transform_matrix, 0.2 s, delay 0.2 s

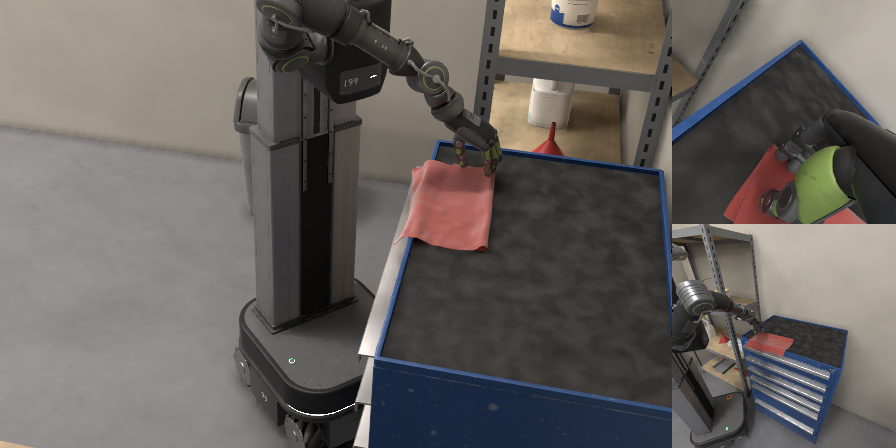R 434 69 986, 0 1 -100, 70 72 1, 32, tips 16 28 113, 25 76 114, 6 75 114, -11 76 111, -28 77 99. Camera 1634 -1031 1976, -68 44 -58, 53 85 2
matrix: -0.717 0.697 0.003 0.434 0.697 0.717 0.008 0.069 0.003 0.008 -1.000 0.986; gripper: 0.032; thumb: 0.016 0.028 0.113; index: 0.025 0.076 0.114; middle: 0.006 0.075 0.114; ring: -0.011 0.076 0.111; little: -0.028 0.077 0.099

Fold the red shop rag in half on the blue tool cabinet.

matrix: -0.717 0.697 0.003 0.434 0.697 0.717 0.010 0.069 0.005 0.010 -1.000 0.975; gripper: 0.034; thumb: 0.016 0.025 0.114; index: 0.025 0.075 0.114; ring: -0.011 0.075 0.111; little: -0.028 0.076 0.098
